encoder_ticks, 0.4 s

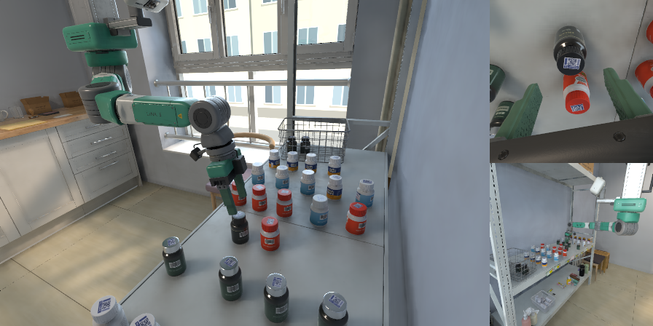R joints 48 84 -88 55 85 -76 -3, 657 -225 123, 21 3 -98, -17 99 0, 70. Torso joints 157. Base. Camera 927 -677 457, -43 81 -40, 89 45 -6
2593,3004,1041,2672,3012,1186,2014,70,157,0,0,2048

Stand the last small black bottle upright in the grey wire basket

2580,2965,1035,2647,2989,1216,2003,70,157,0,0,2048
